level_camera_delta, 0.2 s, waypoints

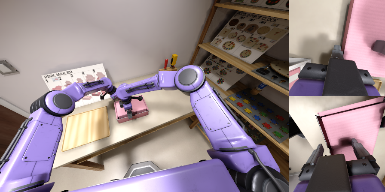R -112 599 365, -1 100 1, -30 -1 95, 94. L -191 635 496, 36 93 11, 30 0 -95, 0. Base. Camera 693, 0 77 64, 100 0 0

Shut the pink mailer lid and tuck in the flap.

R501504499499500500500 L500500500500500500501 B500500500
